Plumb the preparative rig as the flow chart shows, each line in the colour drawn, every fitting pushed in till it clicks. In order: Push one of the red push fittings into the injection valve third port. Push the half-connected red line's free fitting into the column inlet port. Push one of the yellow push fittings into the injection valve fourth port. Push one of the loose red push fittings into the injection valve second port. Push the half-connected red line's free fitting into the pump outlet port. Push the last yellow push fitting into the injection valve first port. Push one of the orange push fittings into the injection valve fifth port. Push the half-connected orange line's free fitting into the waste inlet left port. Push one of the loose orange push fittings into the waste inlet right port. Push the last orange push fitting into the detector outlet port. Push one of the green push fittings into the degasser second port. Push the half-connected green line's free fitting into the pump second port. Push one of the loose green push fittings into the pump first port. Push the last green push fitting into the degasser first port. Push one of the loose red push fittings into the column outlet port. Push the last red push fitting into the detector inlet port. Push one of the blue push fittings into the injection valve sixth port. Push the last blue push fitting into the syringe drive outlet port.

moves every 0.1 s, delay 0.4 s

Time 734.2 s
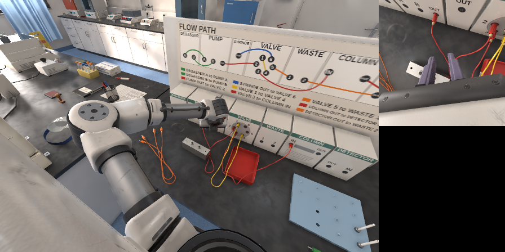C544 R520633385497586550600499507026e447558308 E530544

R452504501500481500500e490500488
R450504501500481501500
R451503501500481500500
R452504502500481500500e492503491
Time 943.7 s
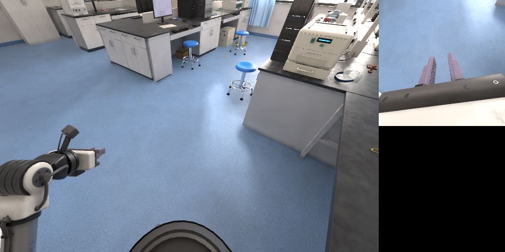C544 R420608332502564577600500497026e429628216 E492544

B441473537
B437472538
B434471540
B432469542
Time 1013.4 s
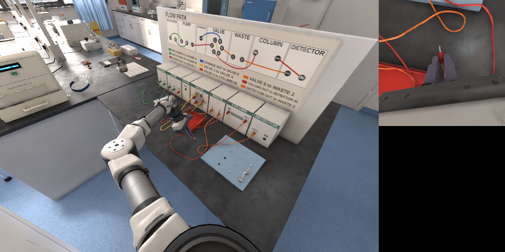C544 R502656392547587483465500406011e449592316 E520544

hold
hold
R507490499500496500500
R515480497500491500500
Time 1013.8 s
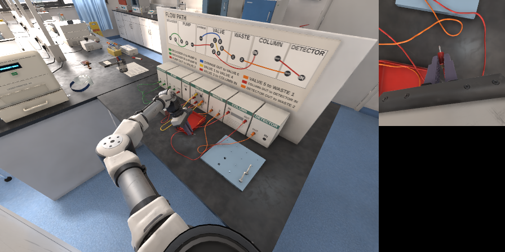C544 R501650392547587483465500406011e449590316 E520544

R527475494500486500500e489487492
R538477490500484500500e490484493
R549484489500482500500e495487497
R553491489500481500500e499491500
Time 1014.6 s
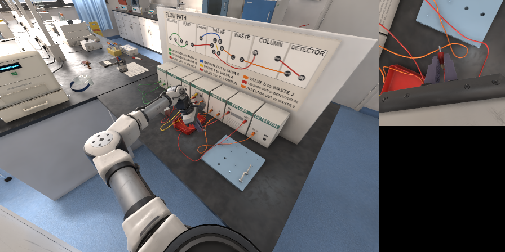C544 R520640388549587496492500400011e445583313 E520544

R554500487500480500500e520479515
R555501487500480499500e528479519
R555500488500481499500e533478520
R554500488500481500500e539479521
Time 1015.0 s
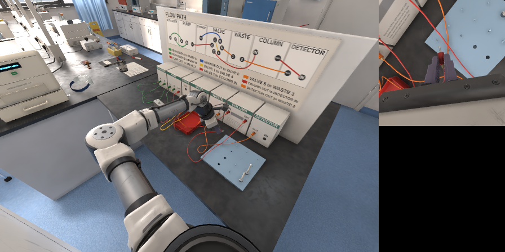C544 R542639384549587509518500402011e449577317 E520544

R554500488499481500500e544483521
R552502489500481500500e547488520
R545510492500482500500e546498518
R535519495500484500500e538507514
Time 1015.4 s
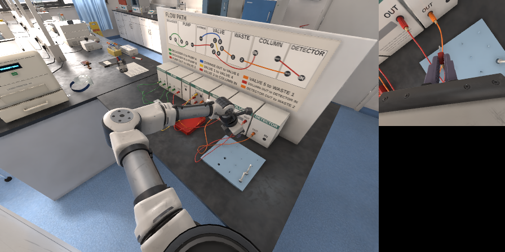C544 R562639379546586521541500409011e458570323 E520544

R523524502500489499500e528513510
R515525507500494499500
R509521509
R507516507500499500500
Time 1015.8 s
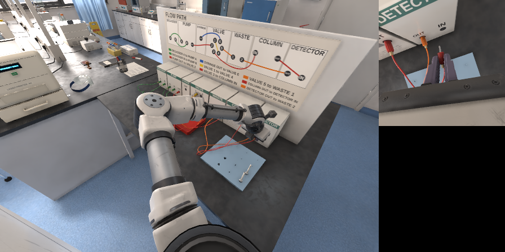C544 R585642375537587533566500424011e481567333 E520544

R504508504
hold
hold
hold
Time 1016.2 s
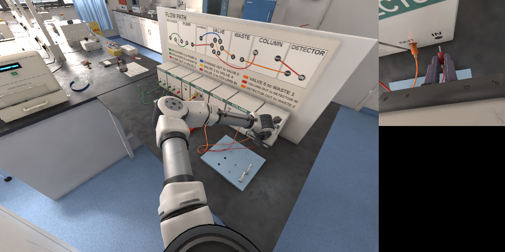C544 R591651377535587536571500430011e487573335 E520544

hold
R503500502
R506500505
R507501506
R506500505
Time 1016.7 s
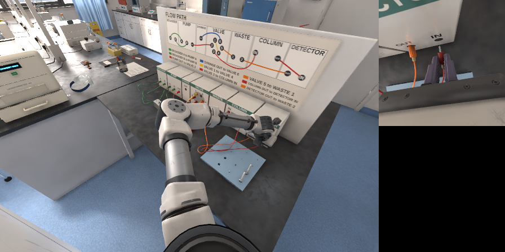C544 R591652378535586536571500430011e488573335 E520544

R505500505
R505499505
R506500506
R507500507
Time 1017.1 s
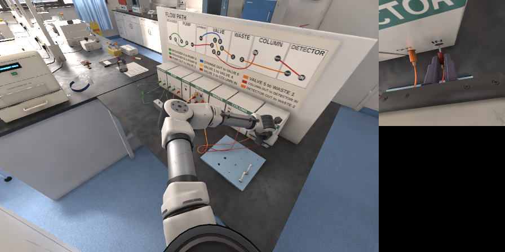C544 R594653380535587536571500430011e490574336 E520544

R507500507e508498501
R508500508
R507500507
R505500505
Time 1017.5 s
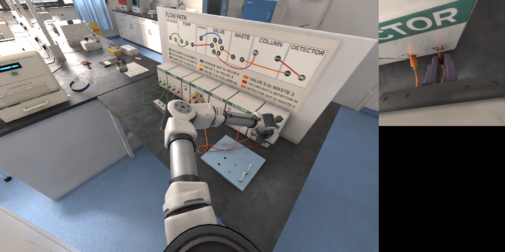C544 R595653382535587535571500430011e492575336 E520544

R503500503
R501500501
R500500501
hold
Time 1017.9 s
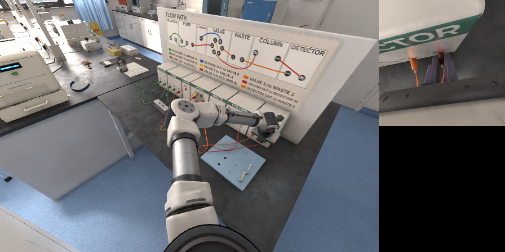C544 R597653383534587535571500430011e494574337 E520544

hold
R501500501500500500515
hold
hold
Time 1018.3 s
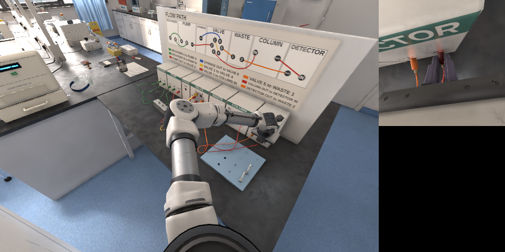C544 R596653383535587535572500430011e493574336 E520544

hold
hold
hold
Re498506500
Re494521500
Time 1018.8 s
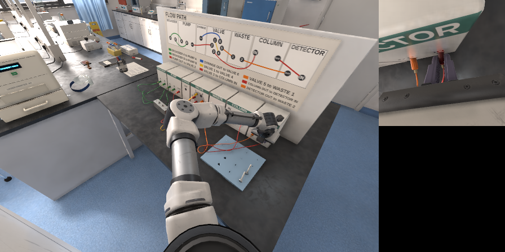C544 R596652383535587535572500430019e493574337 E520544

hold
Re491539497
Re492547495
Re494548493
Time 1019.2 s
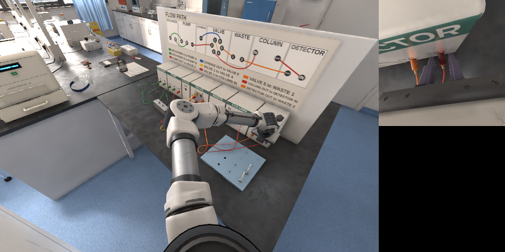C544 R596652383535587535571500430026e492577337 E520544

R500500500501500500500e498538493
Re501537492
R499496498e501532492
R495488495e497519494
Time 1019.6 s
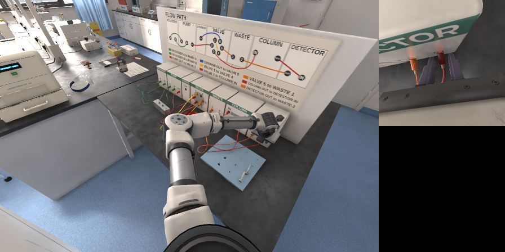C544 R596653383535587535571500430026e490594335 E520544

R489479490
R483471484501499499500
R473470480502498498500
R462473481502497497500
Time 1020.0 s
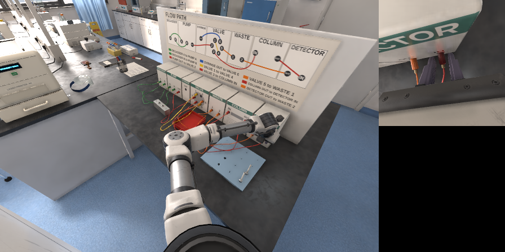C544 R596652382535587536571500430026e489606332 E520544

R453479485503497497500e452498483
R448483489503497497500
R446485491503497498500
R446485492503497497500
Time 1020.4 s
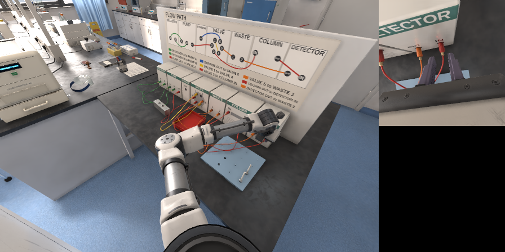C544 R587640375536585538573500431026e477605329 E520544

R447486493503497497500e454502467
R447487493503496497500e456501464
R447487493503496498500e458501461
R447486492503497497500e462503457
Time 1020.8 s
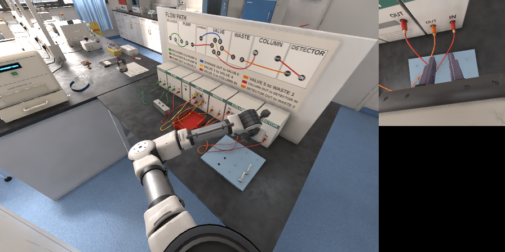C544 R566633371538582544576500435026e457606318 E520544

R446485493503497497500e464503454
R446485493503497497500e468503452
R446485493503497498500e472504451
R447485493503497498500e475503450
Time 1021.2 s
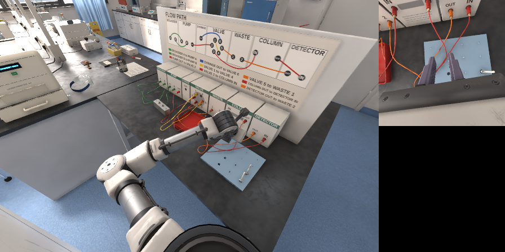C544 R545627368539578550579500438026e440607302 E520544

R447485493504496498500e479503449
R447485492504496497500e484503449
R446485492503497497500
R446484493503497498500
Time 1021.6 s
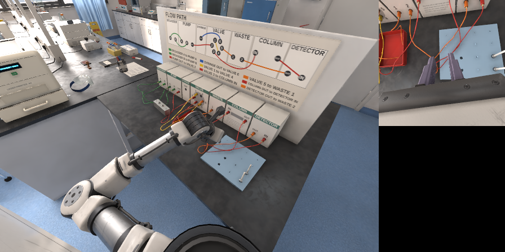C544 R522621364539574555581500442026e428609282 E520544

R448486494503497498500
R453488495503497498500
R459489495503497498500e499503469
R466491496503498499500e500501477
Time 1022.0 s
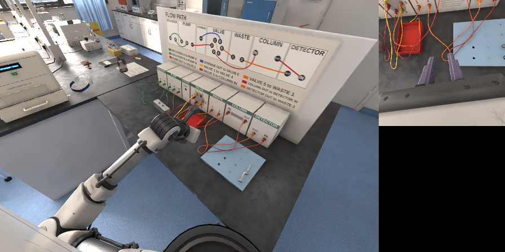C544 R501615361540569560584499446026e423610261 E520544

R476493497502498499500e500501484
R488497499
hold
hold
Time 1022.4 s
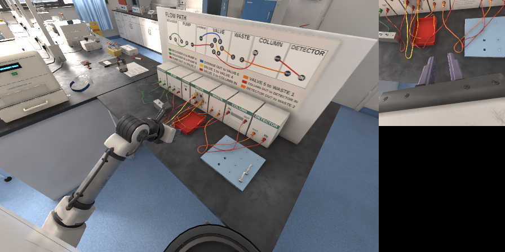C544 R482609359539565565586500449026e422612248 E520544

hold
B499498499
B498494493
B497487484
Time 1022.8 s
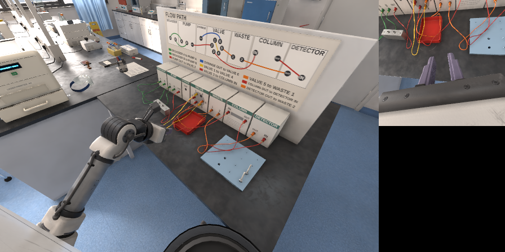C544 R477608358538564567587500450026e422613246 E520544

B495480474
B492473466
B490468459
B489464454
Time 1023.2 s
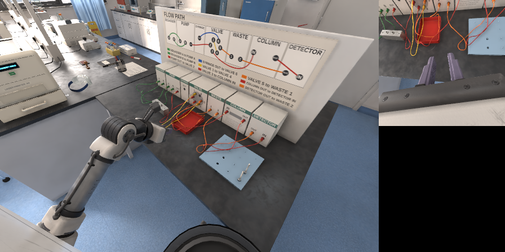C544 R478608358538564566587499450026e423613246 E520544

B488461450
B487459447
B486458446
B487459448
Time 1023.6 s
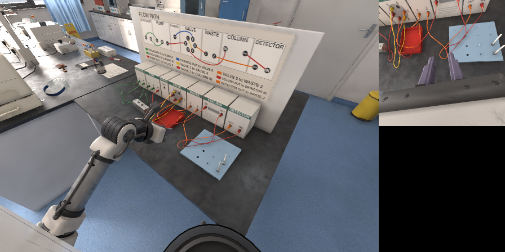C544 R478608358538564566587500450026e422613246 E520544

B488461451
B489465455
B490469460
B492475467
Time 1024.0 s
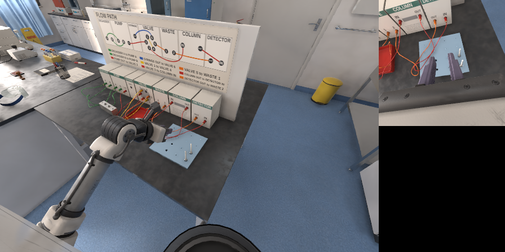C544 R477608358538564567587500450026e422612246 E520544

B495481476
B497488485
hold
B503496499
